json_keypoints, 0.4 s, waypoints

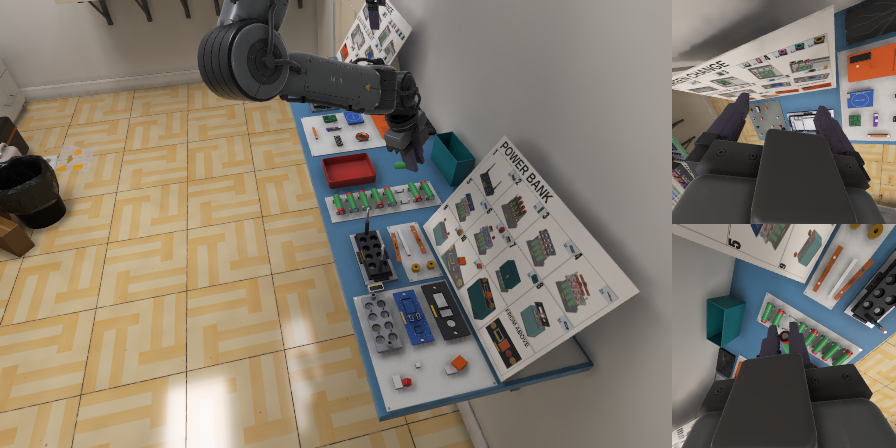R 252 -280 1005, 34 3 -94, -75 -60 -29, 17. L 325 329 1114, 20 29 -93, -41 -84 -35, 94. Base. Camera -84 -1002 1622, 14 67 -73, 98 -20 0
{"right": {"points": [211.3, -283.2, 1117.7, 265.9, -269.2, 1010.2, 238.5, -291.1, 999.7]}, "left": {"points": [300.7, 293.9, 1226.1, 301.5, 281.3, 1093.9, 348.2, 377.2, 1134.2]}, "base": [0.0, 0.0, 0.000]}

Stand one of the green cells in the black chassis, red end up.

{"right": {"points": [132.7, -314.7, 1128.5, 206.1, -318.4, 1033.2, 196.2, -335.0, 1028.3]}, "left": {"points": [300.4, 293.7, 1226.1, 301.2, 281.3, 1093.8, 347.9, 377.1, 1134.2]}}
